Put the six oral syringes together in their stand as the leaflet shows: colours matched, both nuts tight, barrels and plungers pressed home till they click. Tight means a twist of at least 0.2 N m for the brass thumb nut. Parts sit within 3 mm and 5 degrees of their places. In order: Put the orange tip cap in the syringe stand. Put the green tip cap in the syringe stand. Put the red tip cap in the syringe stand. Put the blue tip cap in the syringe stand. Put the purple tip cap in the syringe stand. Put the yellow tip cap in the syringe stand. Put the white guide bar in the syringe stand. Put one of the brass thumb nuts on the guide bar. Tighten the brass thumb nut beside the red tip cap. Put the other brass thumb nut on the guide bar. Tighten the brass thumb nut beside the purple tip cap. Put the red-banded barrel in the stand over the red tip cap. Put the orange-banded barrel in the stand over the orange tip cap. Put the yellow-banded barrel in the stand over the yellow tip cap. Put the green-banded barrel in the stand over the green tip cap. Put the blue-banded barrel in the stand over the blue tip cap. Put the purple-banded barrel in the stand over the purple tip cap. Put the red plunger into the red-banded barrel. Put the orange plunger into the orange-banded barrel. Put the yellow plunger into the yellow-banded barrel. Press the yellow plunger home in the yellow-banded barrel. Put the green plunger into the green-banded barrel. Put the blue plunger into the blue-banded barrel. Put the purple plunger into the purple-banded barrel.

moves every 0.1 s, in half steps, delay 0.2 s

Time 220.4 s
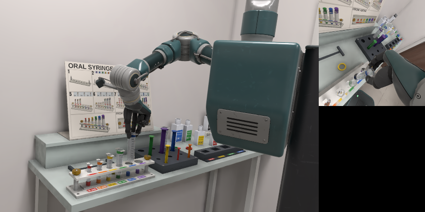C508 R483557478500600500540500592020t515529624i523564625m506564625r490543556l478542551e524475509

R501498498502518505500
R501498498500516504500
R501500498501510503500
R499500497502506501500
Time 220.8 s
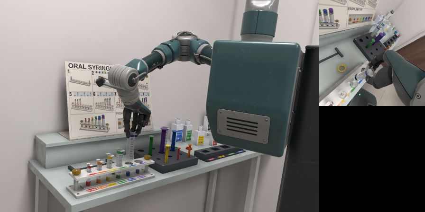C508 R483557478497600501549501587020t515529624i523564625m506564625r490543556l478542551e523475509

hold
hold
hold
hold
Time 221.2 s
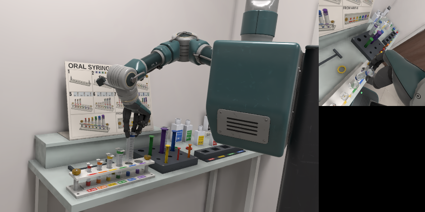C508 R483557478496600502552501585020t515529624i523564625m506564625r490543556l478542551e523476508

R503502499499498502500
R503506499
R503510499
R501510498
R499510497
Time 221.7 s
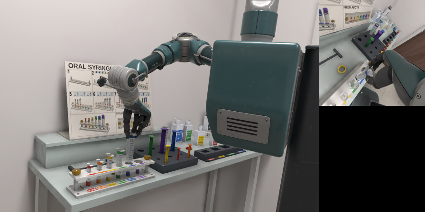C508 R483558479495600501551501586020t515529624i523564625m506564625r490543556l478542551e523476509

R500510496
R502510496
R502510496
R501510498
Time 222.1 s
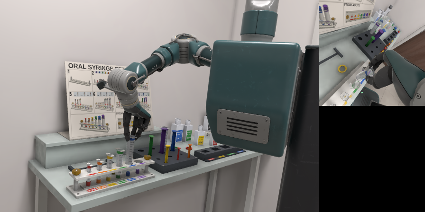C508 R483561479495600501551501586020t515529624i523564625m506564625r490543556l478542551e523478509

R499510497
R499510497
R502508496
R502508496
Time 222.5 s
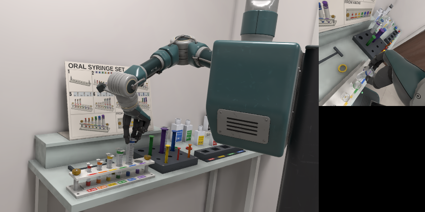C508 R483563479495600501551501586020t515529624i523564625m506564625r490543556l478542551e522479509

R502510496
R499510497
R499510497
R502510496
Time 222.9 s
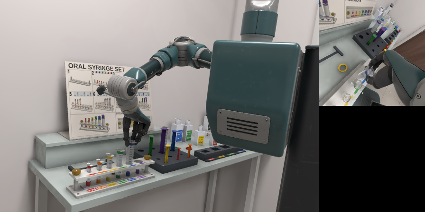C508 R483565479495600501551501586020t515529624i523564625m506564625r490543556l478542551e522480509

R502510496
R501508498
R499508497
hold
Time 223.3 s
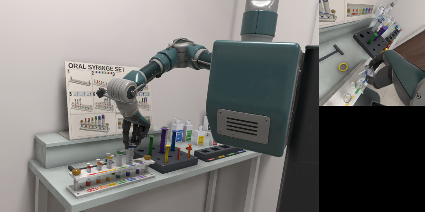C508 R483567479495600501551501586020t515529624i523564625m506564625r490543556l478542551e521482509

R502502496
hold
hold
R499502497t501512497i500493498
R500504496t501513497m500496499
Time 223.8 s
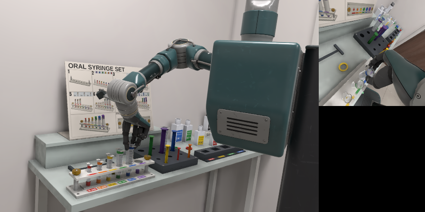C508 R483568478495600501551501586020t515528624i523564625m506563625r490543556l478542551e521482509

hold
Ri498493498
Rm500495498
hold
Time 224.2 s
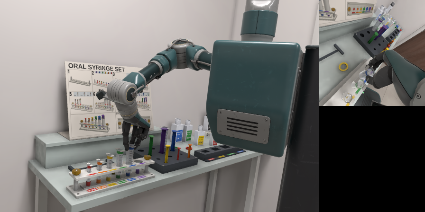C508 R483568478495600501551501586020t515529624i524563625m506564625r490543556l478542551e521482508

Rt501510498i499494499m500496499
Rt501503500i500498500m500499500
Rt500499500i500501500m500501500
Rm500502500
Rt500499500i500502500m500502500
R501500498t500498500i500503500m500503500
Rt500496500i500504500m500504500
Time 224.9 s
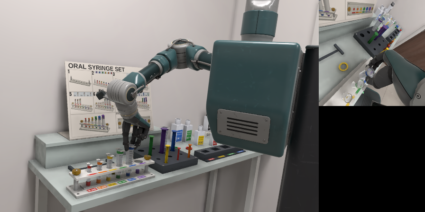C508 R483568478495600501551501586024t514527625i524565626m506565625r490543556l478542551e521483508

Rt500497500i500504500m500503500r500499502l500499501
Rr500498504l500498504
Rr500497505l501497504
R499496497t501500500r500499506l501499505
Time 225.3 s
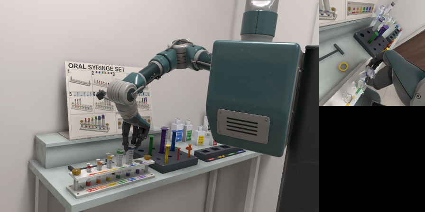C508 R483568478495600501551501586031t514524625i524569626m506569625r490542557l478541551e521482508

R502482496
R502466501t501498500i500502500m500503501r500500504l500500503
R505462528500502500500t500496500i500504500m500505501
R508470557500504500500m500504500r500500502l500500502
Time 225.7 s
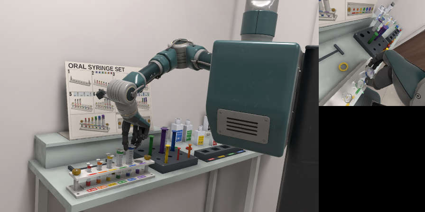C508 R483565479495600501551501586032t515523625i524571626m506570625r490541564l479540557e522480509

R511484584500504500500r500500501
R512492598501506498500e559490534
R514496603499506497500
R514496603500506500500
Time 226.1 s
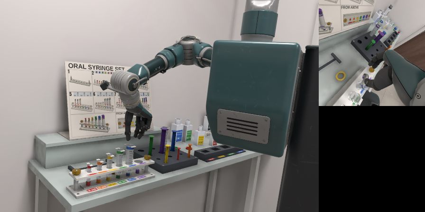C508 R484561492496600501553502584039t515520625i524574626m506574625r490540566l478539559e533478516

R519496604500506500500
R521496603501506498500
R528496599501506498500
R536496597503508499500
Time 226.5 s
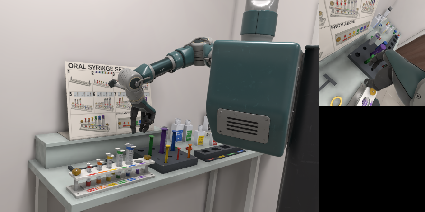C508 R488560515497600500557502582039t515520625i524574626m506574625r490540566l478540559e546478522

R544496595503508499500e559502517
R552496592501508498500e559502514
R559496587501508498500e567516516
R565496581501508498500e571530516
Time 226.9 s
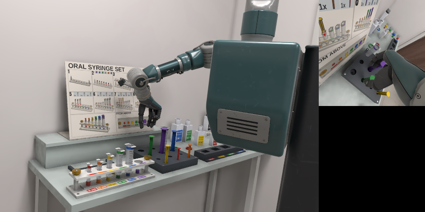C508 R496560536498600500562501579039t515520625i524574626m506574625r490540566l478540559e558479526

R568496576501508498500e569522511
R565496570500506500500
R549498552500504500500
R534504534501504498500
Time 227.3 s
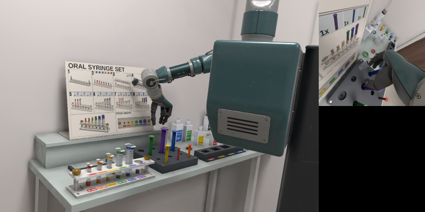C508 R509559554499600500566501575039t515520625i524574626m506574625r490540566l478540559e573483528

R516504516
Re504512502
hold
hold
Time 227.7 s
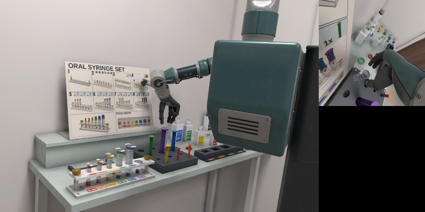C508 R515560561500600499568501573039t515520625i524574626m506574625r490540566l478540559e576485528

R500508496
R501518494
R501526494
R500526496502502501500t500504500i500496500m500497500
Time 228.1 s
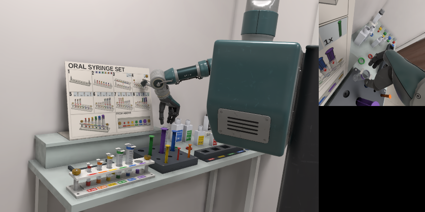C508 R515562561500600500568500573039t515520625i524574626m506574625r490540566l478540559e576486529

R500522496t500506500i500494500m500495500
R502518496t500506500i500494500m500495500
Rt500505500i500494500m500495500
Rt500505500i500494500m500495500
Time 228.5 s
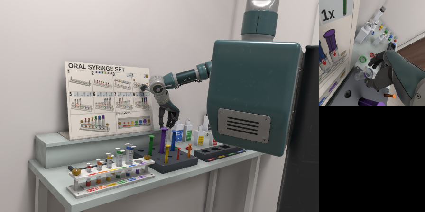C508 R515567560500600500568500573029t515525625i524569626m506570625r490540566l478540559e575488529

Rt500500499i500499500m500495500
Rt500504499i499497499m500499500
Rt501509498i499495499m500499499r500500499l501500499
R500496496t501512498i499495499m500498499r500500497l501500497e502508501
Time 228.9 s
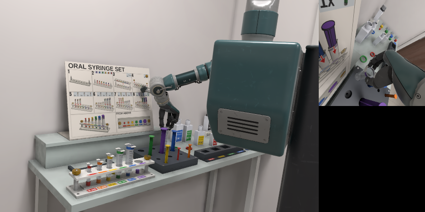C508 R515567560500600500568500573027t515525625i524566626m506566626r490540566l478540559e575488529

R500480496e506510501
R502462496i499493498m500496498r500500497l501500497
R502440496m500495498r500500497
R500424496r500500497l500500498
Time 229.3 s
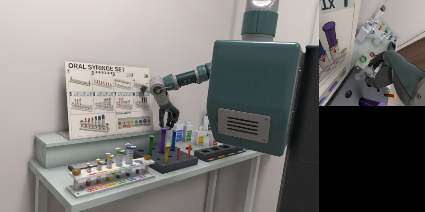C508 R515564560500600500568500573025t515527625i524566626m506567625r490540563l479540556e576489529

R498406495t501511497r500500497l500500498
R496396491r500500497l500500498e506464494
R480404471l500501498e488460493
R460420448r500501498l500501498e467462493
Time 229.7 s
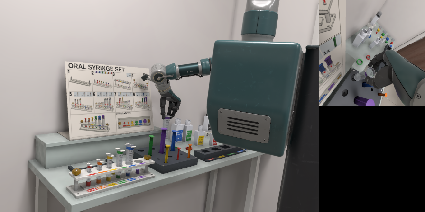C508 R515548560499600500569500573025t515527625i524566626m507566625r490540560l479540554e579483528

R443450430e447470494
R433476418
R436492408r499501499l500501499e429476488
R445498401e434466482
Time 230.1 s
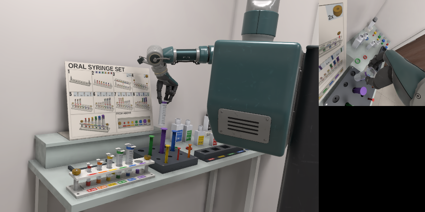C508 R506534549499600501569500573024t515527624i524566626m507566625r490541557l479541552e569476526

R456498396e439462478
R467498393r500502499e444468478
R476500389498500499500e448464474
R484500388e449468472
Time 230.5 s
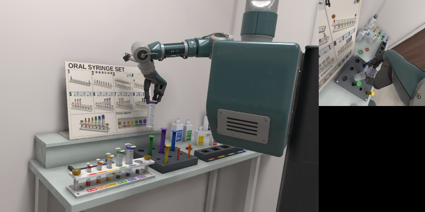C508 R495533528500600501568499573024t515527624i524566626m507566625r490542556l478542551e556469522

R489502387e451474473
R493510387e448468465
R495526392e442478464
R495542401e438502471
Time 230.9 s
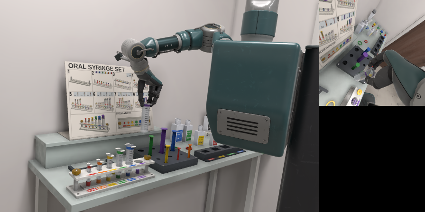C508 R492534505500600501568499573024t515527624i524566626m507566625r490543556l478542551e544461515

R496562425e443522483
R497572451e453534490
R500562475e470532497
R501540489e484522500
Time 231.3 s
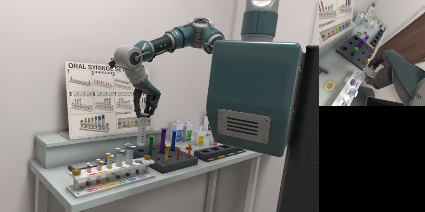C508 R490547486500600501568499573025t515527624i524566626m507566625r490543556l478542551e532464510

R503518495e495510502
Re499504502
R499500497
hold
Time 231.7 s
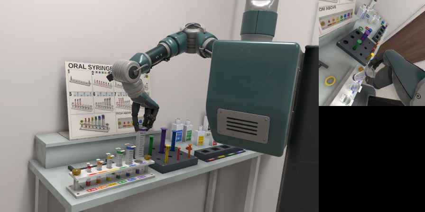C508 R491552485500600501568500573025t515527624i524566626m507566625r490543556l478542551e530467510

hold
R501502498501498503500
R503506499503496504500
R503508499
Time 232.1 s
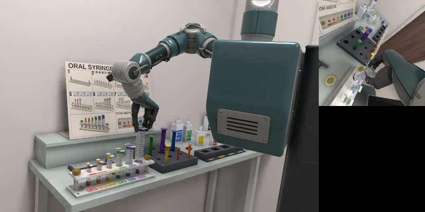C508 R490552485500600501568500573025t515527624i524566626m507566625r490543556l478542551e530467510

R501510498
R499510497
R499510497
R501510498
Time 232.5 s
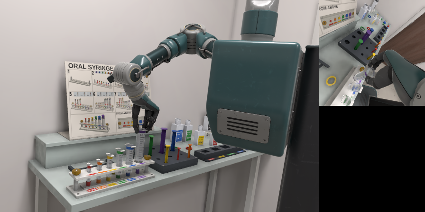C508 R491555486498600502567500574025t515527624i524566626m507566625r490543556l478542551e530468510

R502510496
R502510496
R501510498
R501510498
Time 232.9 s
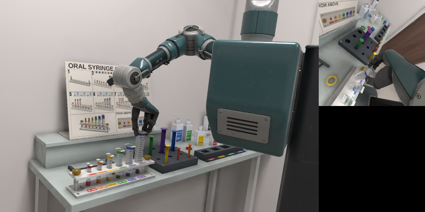C508 R491557486498600501567500574025t515527624i524566626m507566625r490543556l478542551e529469510

R499508497
R500508496
R500510496
R502510496
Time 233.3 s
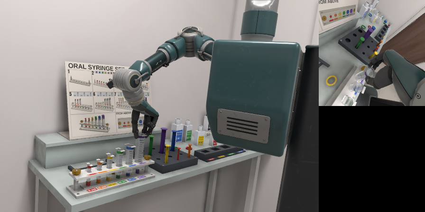C508 R490559486498600502567500574025t515527624i524566626m507566625r490543556l478542551e528471510

R501510498
R501510498
R499510497
R500508496
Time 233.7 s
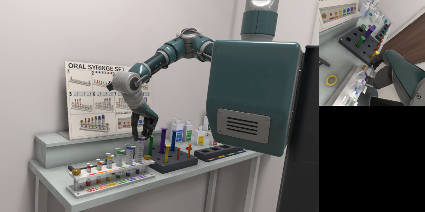C508 R491562486498600501567500574025t515527624i524566626m507566625r490543556l478542551e527472510

R502508496
hold
R501502498
hold
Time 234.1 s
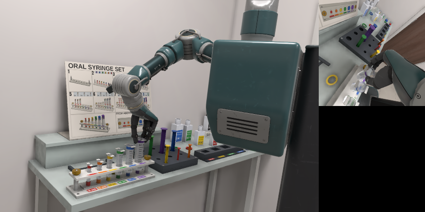C508 R490563486498600502567500574024t515527624i524566626m507566625r490543556l478542551e527473510

hold
Rt501508498i499495498m500497499
Rt500503500i500498500m500499500
Rt500499500i500501500m500501500
Rt500499500i500501500m500502500
Rt500499500i500502500m500502500
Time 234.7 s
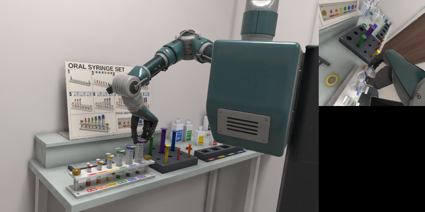C508 R490564486498600502567500574028t515525625i524567626m507568625r490543556l478542551e527473510

Rt500498500i500503500m500503500
Rt500496500i500506500m500504500r500499501l500499501
Rt500497500i499504500m500503500r500499502
Rr500498506l501498505
Rr500499504l501499504
R502496496r500497504l501498504
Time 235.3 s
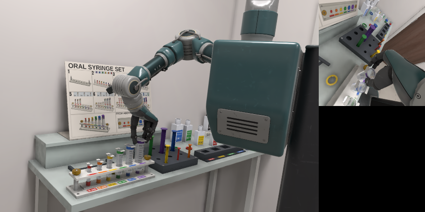C508 R490564486498600502567500574036t514522625i524572626m507572625r490541559l478540553e527473510

R502482496r500499505l500500504
R504466500t501504500i500496500m500498500l500500504
R523468517t501506500i500493500m500495500
R544480536500502500500e553482524
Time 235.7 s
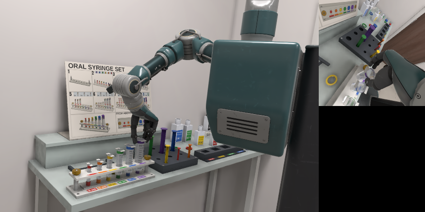C508 R491561486498600502567500574036t514522625i523572626m507572625r490539564l479539558e528471511

R565496552498506499500t500501499i500498499m499500500
R576508562498506499500t500505499i500496499m500498500r500500499l500500499
R581514565499506497500t500501500i500499500r500500501l501500500
R581514565501506498500t500502500i500499500m500499500r500501500
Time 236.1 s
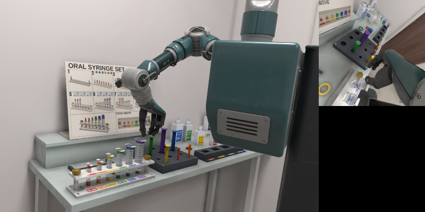C508 R501558495498600501569501573026t515527624i523566625m506568625r490540566l479539560e543470518

R581514565501508498500t500506499i500497499m500497499r500501498l500500498e609536539
R579516564499508497500t500499500i500501500m500499500r499500500l499500500e616544534
R575522559501506498500r500500501l500500501e612554525
R563530551501504498500t500497501e598560517
